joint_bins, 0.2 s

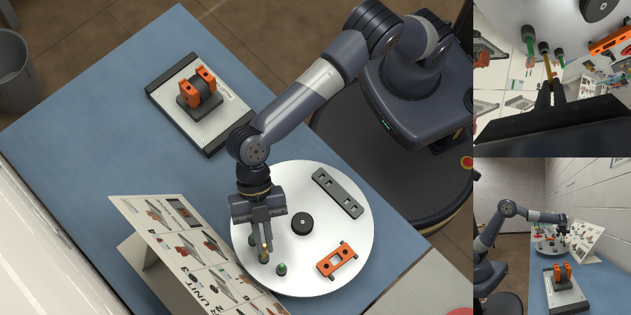R joints -16 45 51 43 64 107, 648 307 98, 18 69 -70, -97 25 0, 9. Torso joints 391. Base. Camera 842 655 1482, -15 -37 -92, -90 44 -2

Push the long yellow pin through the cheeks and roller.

128 127 124 126 132 132 0 128 128 128 128
